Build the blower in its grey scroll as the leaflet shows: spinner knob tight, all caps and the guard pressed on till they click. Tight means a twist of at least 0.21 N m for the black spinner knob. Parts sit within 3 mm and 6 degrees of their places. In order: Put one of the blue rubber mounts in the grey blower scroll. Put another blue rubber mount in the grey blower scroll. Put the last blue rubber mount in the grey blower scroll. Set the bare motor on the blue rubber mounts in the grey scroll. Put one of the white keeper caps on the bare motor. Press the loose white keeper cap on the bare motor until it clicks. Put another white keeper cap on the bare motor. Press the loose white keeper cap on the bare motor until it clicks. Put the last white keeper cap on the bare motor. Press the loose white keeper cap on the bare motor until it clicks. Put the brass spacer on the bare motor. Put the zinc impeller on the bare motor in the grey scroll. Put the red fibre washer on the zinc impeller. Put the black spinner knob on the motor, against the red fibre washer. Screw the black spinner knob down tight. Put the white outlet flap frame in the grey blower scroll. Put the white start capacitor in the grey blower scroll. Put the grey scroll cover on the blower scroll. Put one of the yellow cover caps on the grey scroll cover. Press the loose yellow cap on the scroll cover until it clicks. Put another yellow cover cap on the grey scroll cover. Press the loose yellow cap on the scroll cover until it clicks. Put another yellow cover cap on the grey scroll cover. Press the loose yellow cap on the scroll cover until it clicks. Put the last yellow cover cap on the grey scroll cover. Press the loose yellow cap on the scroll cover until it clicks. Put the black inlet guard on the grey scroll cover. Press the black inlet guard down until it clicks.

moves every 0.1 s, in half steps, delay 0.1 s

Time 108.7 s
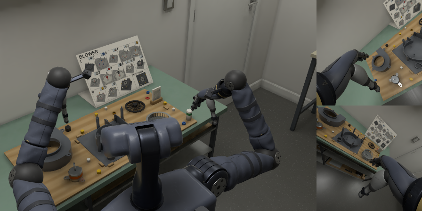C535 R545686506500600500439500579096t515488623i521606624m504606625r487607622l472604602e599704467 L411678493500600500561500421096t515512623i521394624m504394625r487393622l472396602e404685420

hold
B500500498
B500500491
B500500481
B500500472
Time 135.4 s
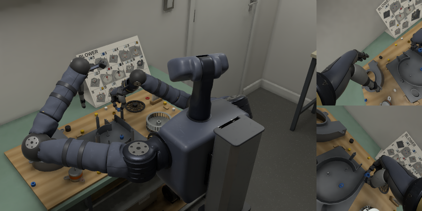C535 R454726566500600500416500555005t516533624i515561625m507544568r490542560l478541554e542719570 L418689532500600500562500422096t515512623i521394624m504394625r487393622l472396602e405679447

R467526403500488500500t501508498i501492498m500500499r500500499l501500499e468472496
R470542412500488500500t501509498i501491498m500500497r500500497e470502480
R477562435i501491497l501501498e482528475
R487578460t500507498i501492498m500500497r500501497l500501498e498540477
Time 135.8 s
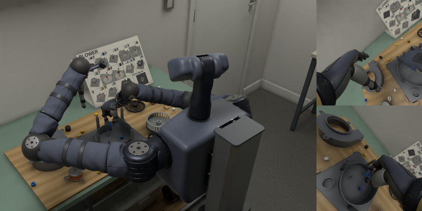C535 R447733544501600500411500546004t516534624i515561626m507544567r490541560l479540554e534716567 L418689532500600500562500422096t515512623i521394624m504394625r487393622l472396602e405679447

R494570482t501505499i501494498
R499548496t500504499i500496499m499500500r500501500
R500524500t500503499i500497499m499500502r500500502l500499501
Rt500503499i500498499m500500504r500499503l500499502
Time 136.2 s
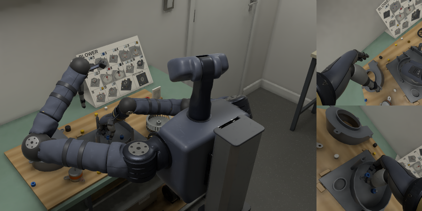C535 R445746540501600500411500546005t516533624i515561626m507544565r490542558l478541553e536721565 L418689532500600500562500422096t515512623i521394624m504394625r487393622l472396602e405679447

Rt500502499m500500504r500499503l501499503
Rt501504499i501496499r500499503
Rt501508498i501492498m500500501r500500501
Rt501509498i501491498m500500498r500501498l500501498
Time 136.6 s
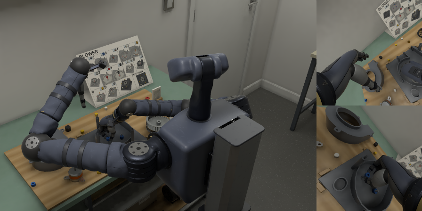C535 R445747540501600500411500546005t516533624i515561625m506544569r490541561l479540555e536722565 L418689532500600500562500422096t515512623i521394624m504394625r487393622l472396602e405679447

R500498500m500500497r500500497
Rm500500497r500500497
R500498500t500507498i501493498m500500497r500501497l500501498
Rt500505498i501495498
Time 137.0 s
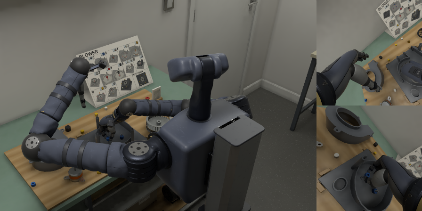C535 R445747540500600500411500546004t516533624i515561626m507544567r490541559l479541554e536722565 L418689532500600500562500422096t515512623i521394624m504394625r487393622l472396602e405679447

Rt500504499i500496499m500501500r500501500l501500500
Rt500503499i500497499m500500502r500499502l500499502
R502502500t501506499i501494499m500500503
R502506500t501508498i501492497m500500501r499500500
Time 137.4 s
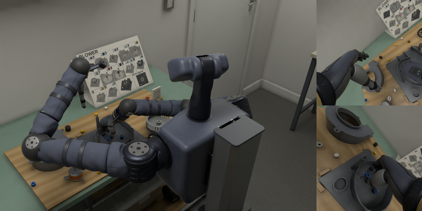C535 R445747540500600500411500546005t516533624i515561626m507544566r490542559l479541554e536722565 L418689532500600500562500422096t515512623i521394624m504394625r487393622l472396602e405679447

R502510500t501507498m500500499l500500499
R502510500t501505499i501494498
R502512500t501506498
R500512500t501509498i501492498m500500499r500500499
